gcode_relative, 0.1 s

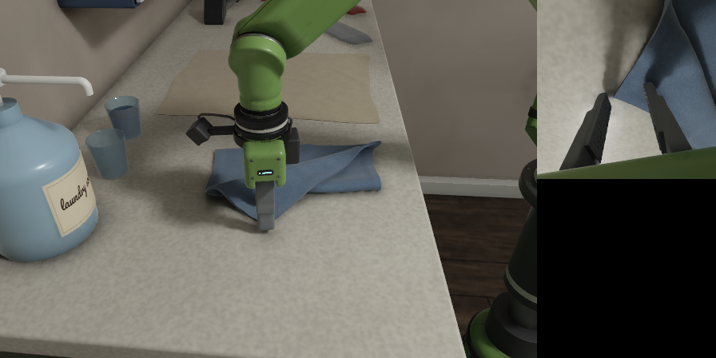R 450 78 12, 1 -3 -100, 18 -98 3, 43. Camera 381 556 419, 10 -80 -58, -99 -11 -2

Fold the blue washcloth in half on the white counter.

G91 G1 X0.0 Y0.2 Z-1.9
